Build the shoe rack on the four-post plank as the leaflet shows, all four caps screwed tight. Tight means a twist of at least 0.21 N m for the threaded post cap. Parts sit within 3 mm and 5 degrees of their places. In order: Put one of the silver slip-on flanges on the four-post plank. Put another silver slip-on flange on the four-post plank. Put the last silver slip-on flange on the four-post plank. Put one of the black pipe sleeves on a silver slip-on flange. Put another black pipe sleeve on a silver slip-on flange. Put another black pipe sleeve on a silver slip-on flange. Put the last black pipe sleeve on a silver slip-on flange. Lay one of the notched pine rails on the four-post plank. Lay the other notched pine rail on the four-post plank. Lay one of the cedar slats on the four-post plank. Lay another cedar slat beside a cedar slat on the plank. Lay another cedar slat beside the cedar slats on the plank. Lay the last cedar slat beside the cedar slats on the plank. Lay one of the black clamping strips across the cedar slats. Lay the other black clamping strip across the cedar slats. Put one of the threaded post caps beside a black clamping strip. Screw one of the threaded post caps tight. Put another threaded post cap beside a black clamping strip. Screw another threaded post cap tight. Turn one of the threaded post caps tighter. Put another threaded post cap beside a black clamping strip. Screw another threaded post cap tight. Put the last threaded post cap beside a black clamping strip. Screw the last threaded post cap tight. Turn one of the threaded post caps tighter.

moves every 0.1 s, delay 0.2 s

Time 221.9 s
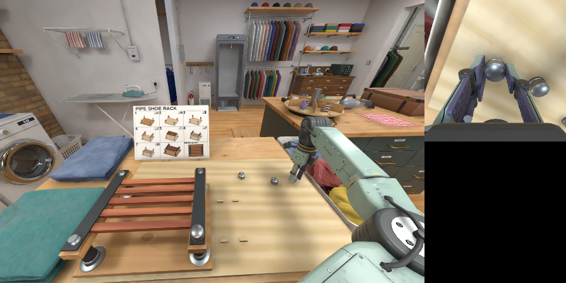C532 R588617363500600500419500442030e574570275

R447480492500454501500
R446481492499453501500e498489498
R447481492499453501500e495481500
R447481492499453501500e495486503
R446482492499454501500e495492507
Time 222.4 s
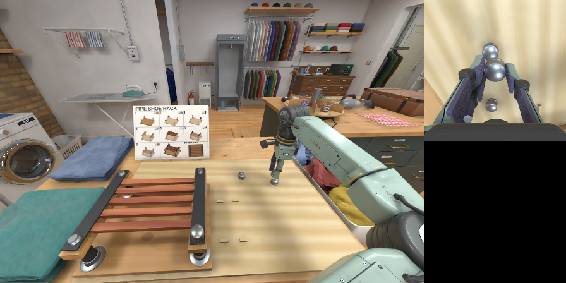C532 R561606358501600500486501401030e574564271

R453484493500460500500
R466488496500470500500
R480493498499482501500
R491497500499493501500
hold
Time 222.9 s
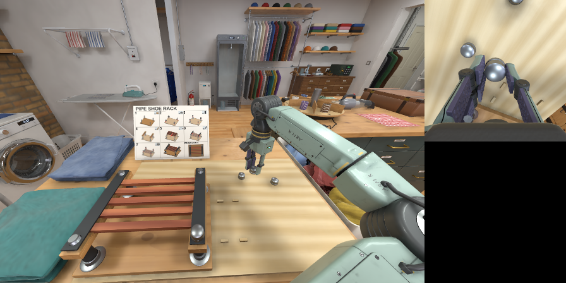C532 R537598355501600500554500416030e572559274

hold
hold
R493497499500493500500
R483493497500485500500
R471489496500474500500e493487505
R462486494500466500500e490483508
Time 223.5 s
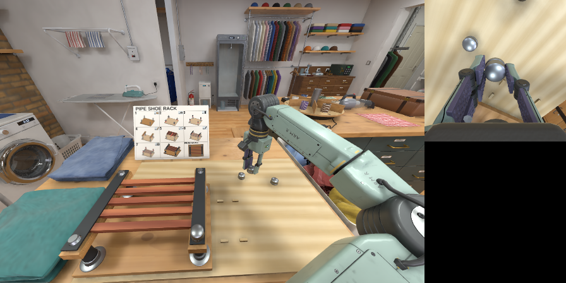C532 R535597355500600500560500420030e571559275

R456484493500461500500e489490515
R453483493500459500500e488497521
R452482493500459500500e486498525
R451482492499459501500e484498526
R454483493499460501500
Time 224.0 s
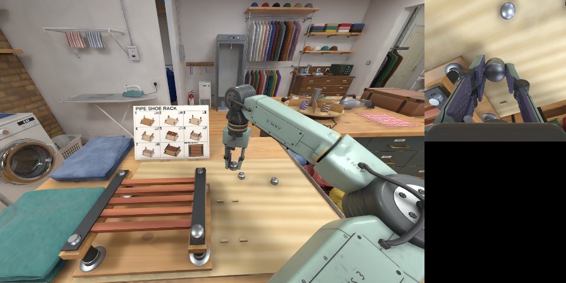C532 R515589352501600500596500471030e566554282

R457485493500461500500
R463493494500467500500
R471502495500474501500
R483509497500484501500
R493511499500493500500
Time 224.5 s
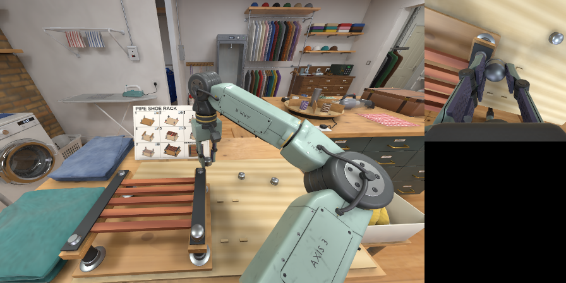C532 R490582348500600500590499543030e556554296

R498507500
hold
hold
hold
R500503500
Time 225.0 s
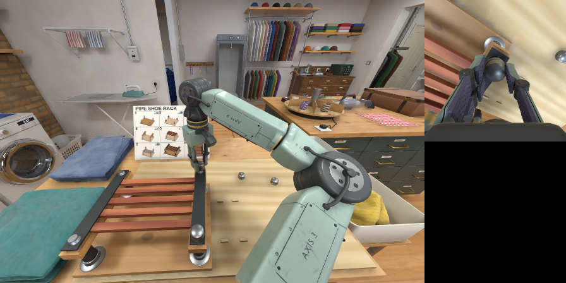C532 R485585347500600500583500556030e555557299

R500506500
R500507500
R499505500
R499504499
R500503500
R500502500
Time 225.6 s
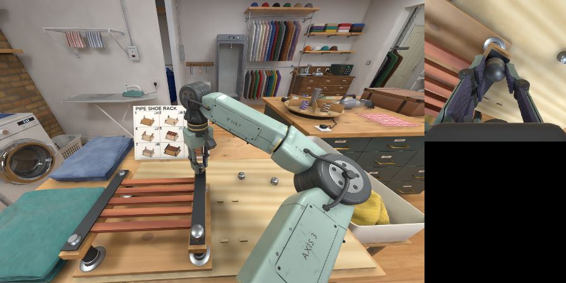C532 R485588347500600500583500556030e555558299

hold
hold
R500502500500524500500e501489493
R500502500500549500500
R500502500500557500500
R500502500500558500500e499475485
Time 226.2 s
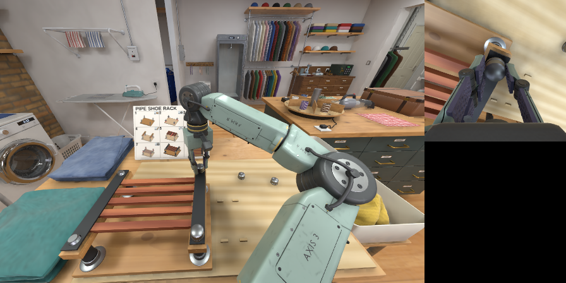C532 R485588347500600500594500534030e556556298

R500502501500557500500e498481489
R500502501500559500500e499489494
R500502501500558500500e500498499
R500502500500558499500e500500500
R501502500500559499500e500501500
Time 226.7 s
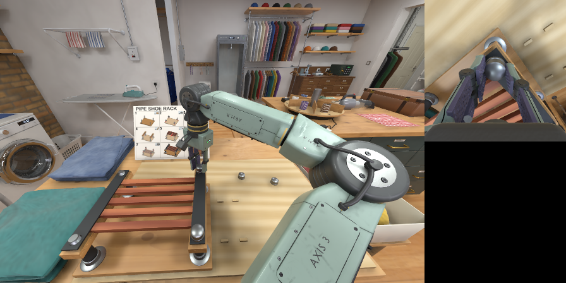C532 R485589347500600500574500433029e555547292

R501502500500559500500e500501500
R501501500500559500500e500499499
R501501499499559500500e500500500
R501501499499558500500e500500500
R501501499499558500500e500499499
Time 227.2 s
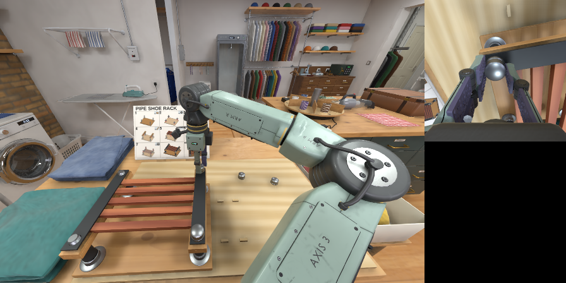C532 R485588347500600501474501403029e555546292

R501501498499558500500e500502502
R500501498499559500500e500500500
R500501498499557500500e500499499
R500501498499559500500e501503502
R499501498499557501500e501500500
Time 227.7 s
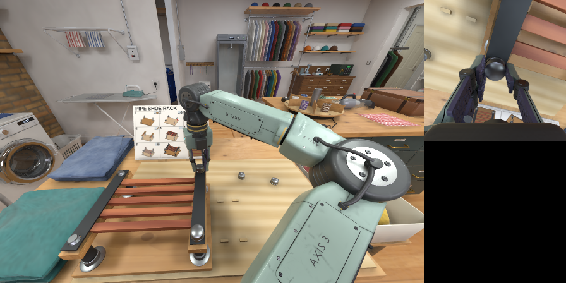C532 R485588347500600500402500479029e555545292

R499501498499558501500e500499499
R498501498500557501500e501505502
R498501498500557501500e501505502
R498501499500558501500e501502501
R498501499500558501500e500497498
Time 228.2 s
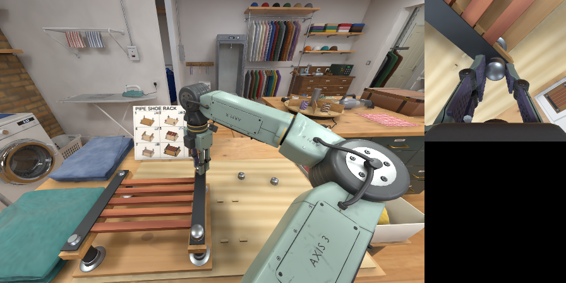C532 R485589347500600500435500576029e555546292

R498501499500558501500e500496497
R498501500500554501500e500497497
R498501500500533501500
Re501501500
hold
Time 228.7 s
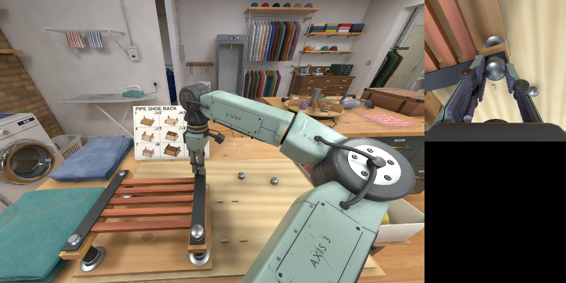C532 R485589347500600500531500595029e554544291

hold
R498501500501500501515
R498501500500500501511
R498501500500500500500
hold
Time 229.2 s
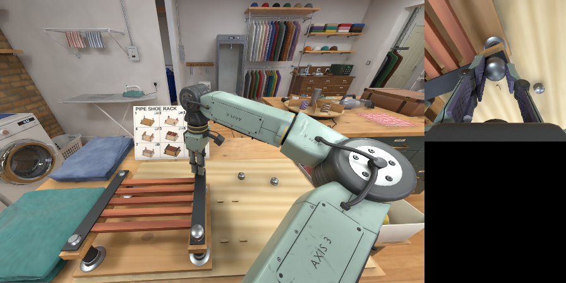C532 R485589347500600500536500593033e555545291

R500500500500496500500
R500500500500476500500
R500500500500454500500
R500500500500444500500e503526514
R500500500500442500500
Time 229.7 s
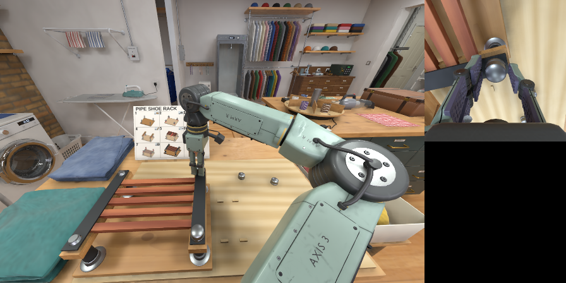C532 R485589347500600500512500599040e555546292

R501500500500442500500e501512506
R501500500500442500500e500503502
R500500500500443500500e499500501
R500500501500443500500e499498500
R500500501500443500500e499500501
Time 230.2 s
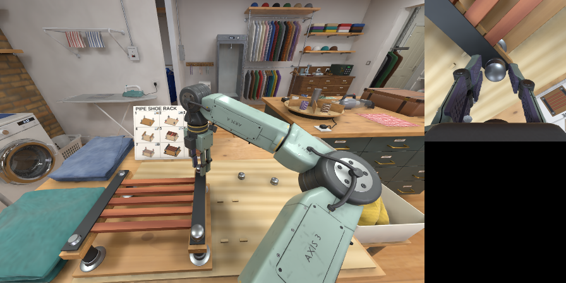C532 R485589347500600500417500556040e556555297

R500500500500443500500e500498499
R500500500500442500500e500501500
R500500500500441500500e500499499
R500500500500442500500e500498499
R501499500500442500500e501500500
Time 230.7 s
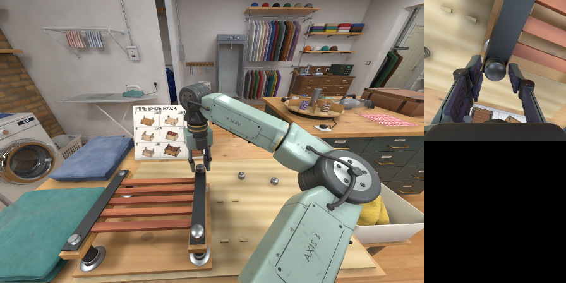C532 R485589347500600500411500454040e556555297

R500500499500442500500e501499499
R500501499500442500500e501502500
R500500500500443500500e500500499
R500500500500443500500e500500500
R500500500500443500500e500500500
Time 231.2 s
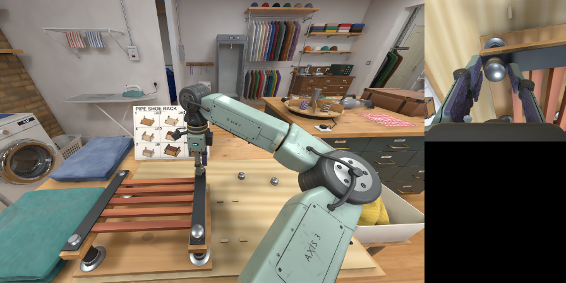C532 R485589347500600500500500400040e556555297

R500500500500443500500e500499499
R500500500500443500500e501502500
R500499500500442500500e500498499
R500500500500442500500e500500500
R500500500500443500500e500500500
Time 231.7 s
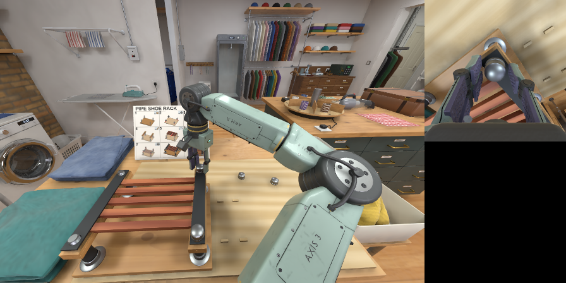C532 R485589347500600500589500454040e556555297

R500500500500442500500e500507504
R500500500500447500500e500502501
R500500500500467500500e500496498
R500500500500488500500
hold
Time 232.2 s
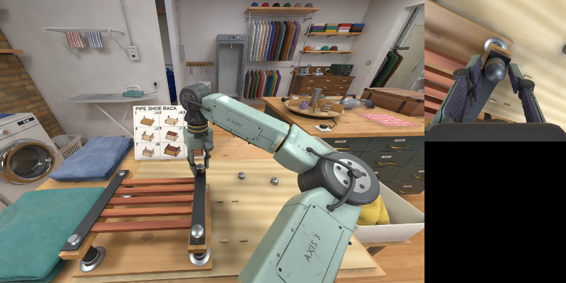C532 R485589347500600500586500551040e556556297

hold
R500500500500500500460
hold
hold
hold
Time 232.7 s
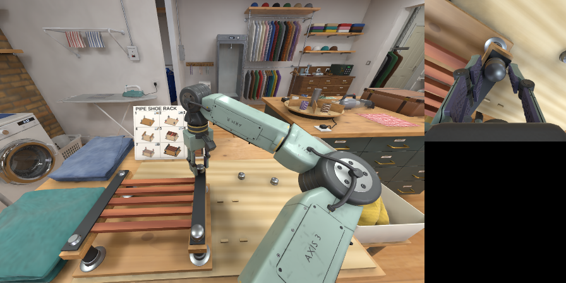C532 R485589347500600500583500555040e556555297

hold
hold
hold
hold
R499500500500504500500
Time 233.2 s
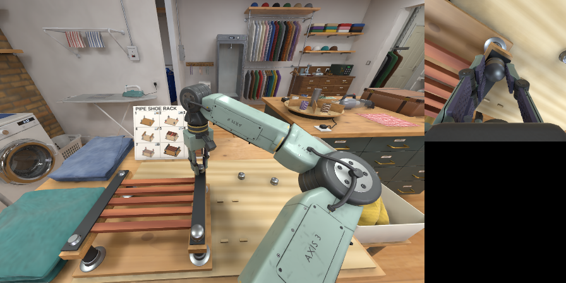C532 R485589347500600500584500555030e556555297

R499500500500525500500
R500500500500546500500e499479488
R500500500500556500500
R500500500500558500500e498483490
R499500500500558500500e498492496
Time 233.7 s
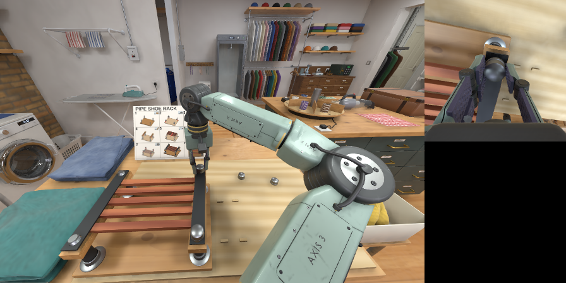C532 R485589347500600500599500512030e556551295

R499500500500557500500e499499500
R499500500500558500500e500504503
R499499500500558500500e499499500
R499499500500557500500e499499500
R499500500500557500500e500502502
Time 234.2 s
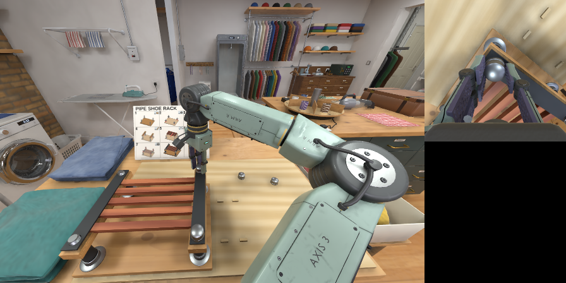C532 R485589346500600500555500417030e555547292

R499499500500558500500e500498500
R500499500500558500500e500499500
R500499500500557500500e500502501
R500499500500557500500e499499500
R499500500500558500500e499499500
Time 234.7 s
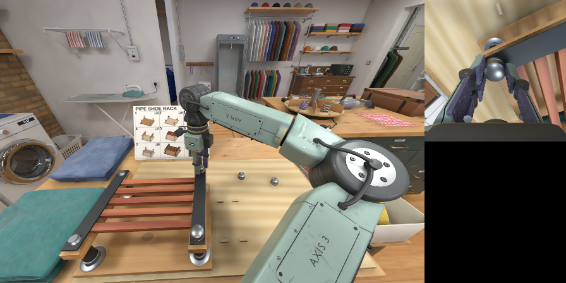C532 R485589346500600500452500412030e555546292

R500500501500558500500e499500501
R500500501500558500500e500501501
R500500501500557500500e500500500
R500500500500558500500e500498499
R500500500500558500500e500500500
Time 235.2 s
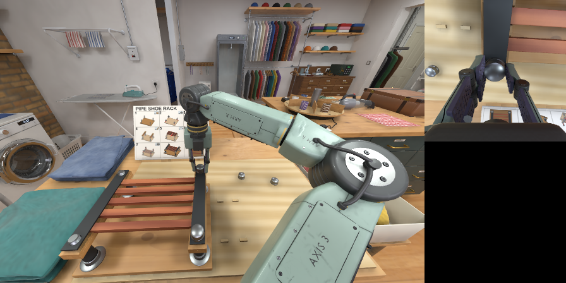C532 R485589347500600500400500502030e555546292

R500500500500559500500e500501500
R500500500500558500500e500499499
R501500500500558500500e501501500
R501500500500557500500e500496497
R500500500500558500500e499496498
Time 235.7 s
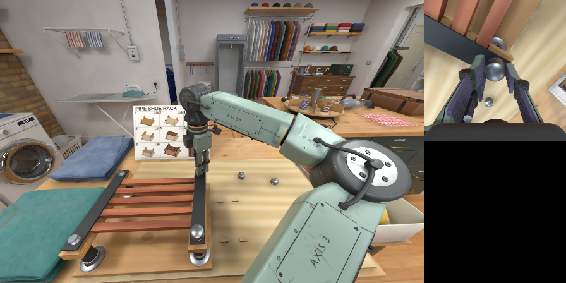C532 R485589347500600500456500590030e555546292

R500500500500554500500e500499499
R500500500500535500500
Re500501500
hold
hold
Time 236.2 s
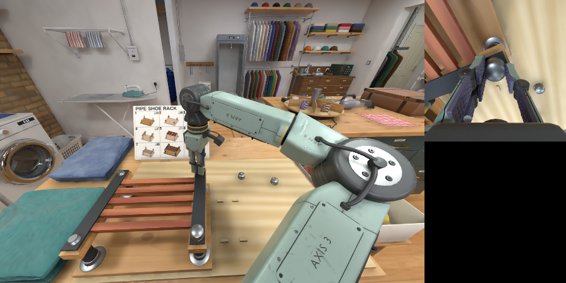C532 R485589347500600500538500593030e555545291

R500500500500500500515
R500500500500500500511
hold
hold
R500500500500496500500
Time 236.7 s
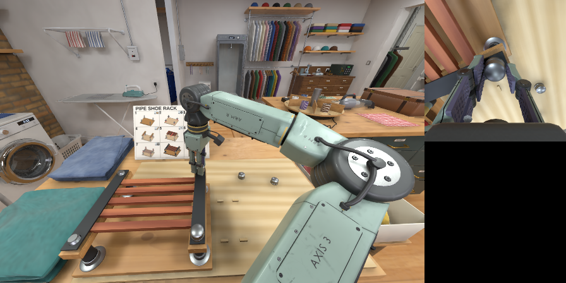C532 R485589347500600500538500593037e555545291

R500500500500476500500
R500500500500454500500
R500500500500444500500
R500500500500442500500
R500500500500442500500e500511507
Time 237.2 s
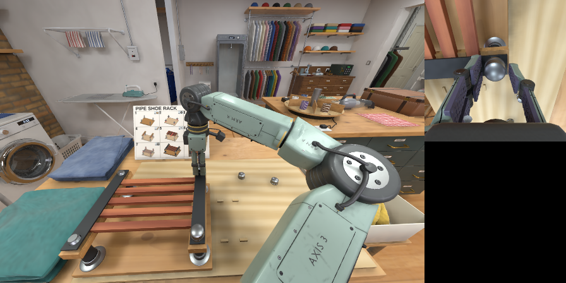C532 R485589347500600500493500600041e556549294

R500500500500442499500e499499501
R500500499500443499500e500500501
R500501499500442500500e500499499
R500501500500443500500e500501500
R500500500500442500500e500500500
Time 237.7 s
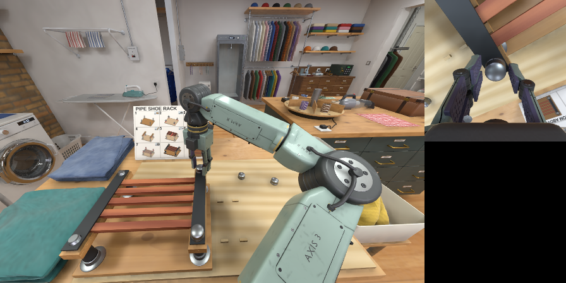C532 R485589347500600500408500539041e556555297

R500499500500441500500e500499500
R501500500500442500500e500500500
R500500500500443500500e500499499
R500500500500443500500e500502501
R500500500500442500500e500499500
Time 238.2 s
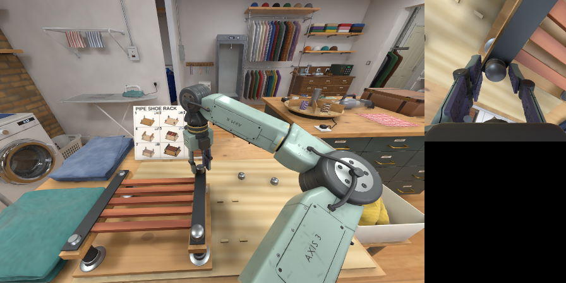C532 R485589347500600500423500436041e556555297

R500500500500443500500e500499500
R500500500500442500500e500500500
R500501500500441500500e500499499
R500500501500443500500e499501501
R500499500500443500500e499499500
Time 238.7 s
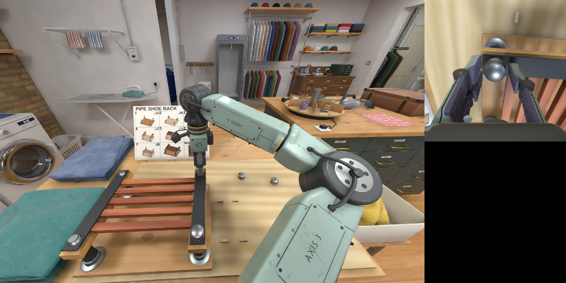C532 R485590347500600500522500402041e556555297

R499500500500442500500e500501501
R500500500500443500500e500499500
R500500500500442500500e500499499
R500500500500441500500e500501500
R500500500500441500500e500503502
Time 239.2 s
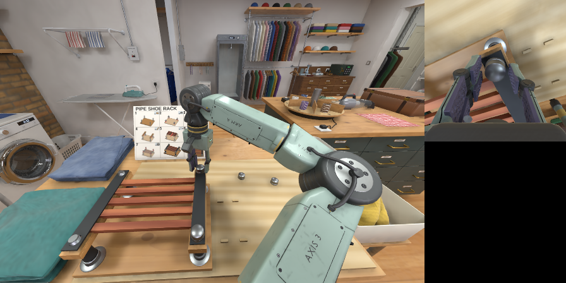C532 R485589347500600500596500473041e556555297

R500500501500447500500e500501501
R500500500500468500500
R500500500500488500500
hold
hold
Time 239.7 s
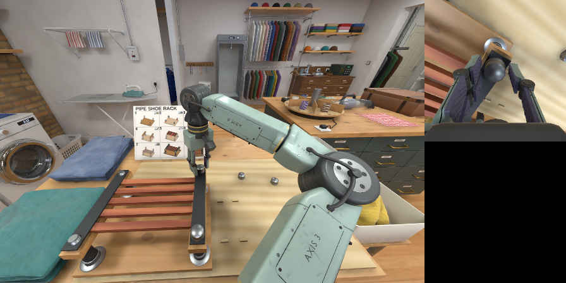C532 R485589347499600500584501555041e556556297

R500500500500500500460
hold
hold
hold
hold
hold
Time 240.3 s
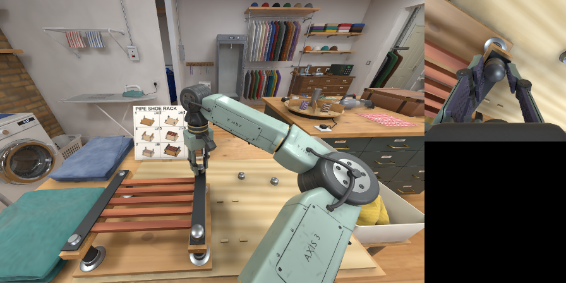C532 R485589347499600500583501555031e556556298

hold
hold
R500500500500504500500
R500500500500524500500
R500500499500546500500e499479488
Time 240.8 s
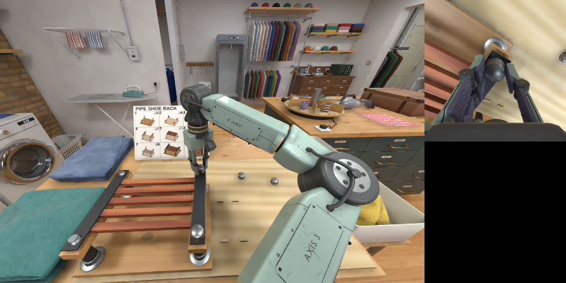C532 R485589347499600500583501555030e556556298

R500500499500556500500
R500500499500558500500
R499500499500557500500e498489494
R499500499500558500500e500501501
R499500499500559500500e501505503
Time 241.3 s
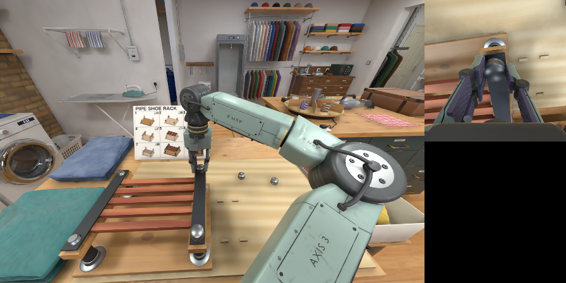C532 R485589347500600500598500480030e555546292

R499500499500558500500e500501501
R499500499500558500500e500501501
R499500500500557501500e500500500
R499500500500557501500e500500500
R499500500500557500500e500501501
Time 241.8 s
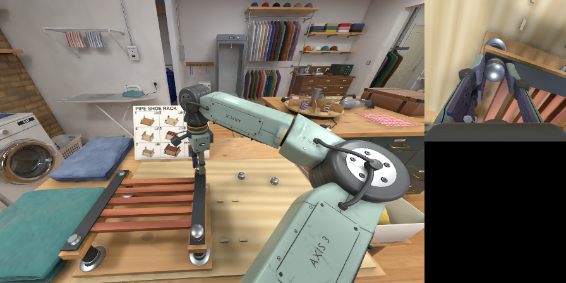C532 R485589346501600500526500403030e555546292

R499500500500558500500e500499500
R499500500500557500500e500501501
R499500501500559500500e500501501
R499500501500558500500e499499500
R500500501501557500500e500501501
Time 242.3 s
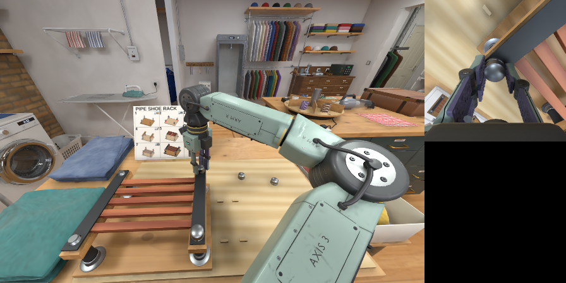C532 R485590346500600500427500432030e555547293

R500500501501557500500e500500499
R500500501500557500500e499498499
R500500501500558500500e500502502
R500500501500558500500e500499500
R500500501500558500500e499498499
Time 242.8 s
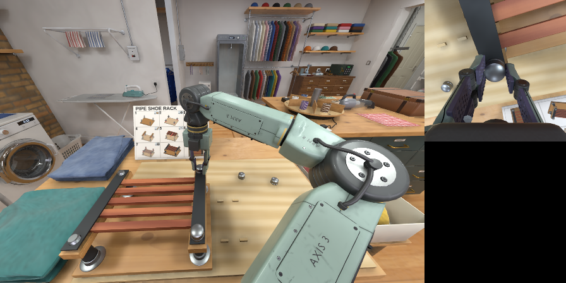C532 R485589347500600500406500534030e555546292

R500500501500558500500e500502501
R500500501500558500500e499498499
R501500500500557500500e499497499
R501500500500554500500e499495497
R501500500500534500500
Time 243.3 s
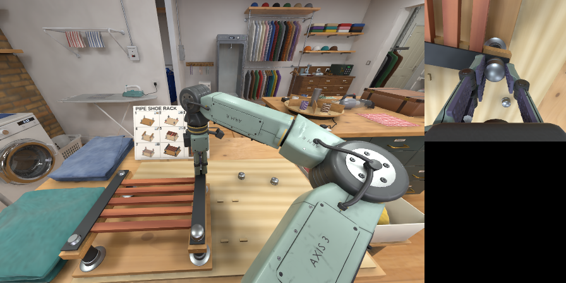C532 R485590347500600500486500599030e555546292

hold
R500500500500502500500
hold
hold
R500500500500500500514
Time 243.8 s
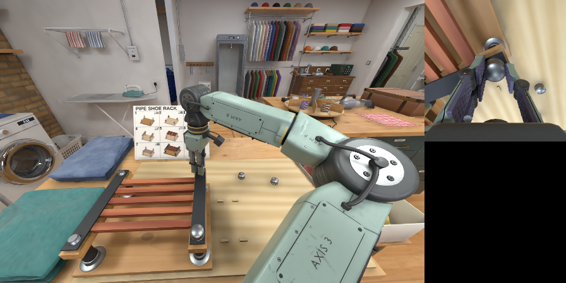C532 R485590347500600500538500593030e555544291

R500500500500500500511
hold
hold
R500500500500496500500
R500500500500476500500
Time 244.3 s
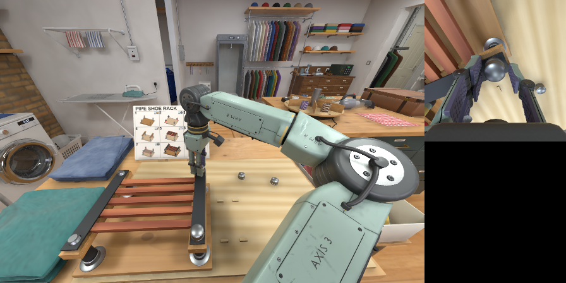C532 R485590347500600500538500593041e555544291

R500500500500454500500
R500500500500444500500e503526515
R500500500500443500500
R500501500500443499500e500511507
R500501500500443499500e499501502
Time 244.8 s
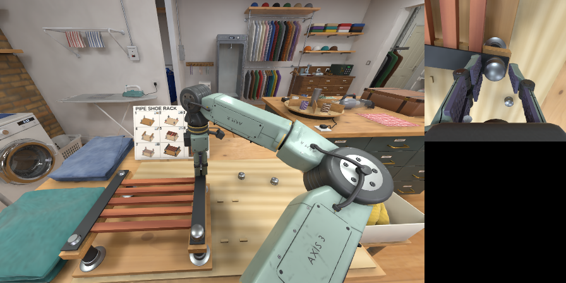C532 R485590347499600500470500595041e556552295

R500500500500442500500e499499500
R500500500500442500500e500498499
R500500500500443500500e500501501
R500500500500442500500e499498500
R500500500500441500500e499501501
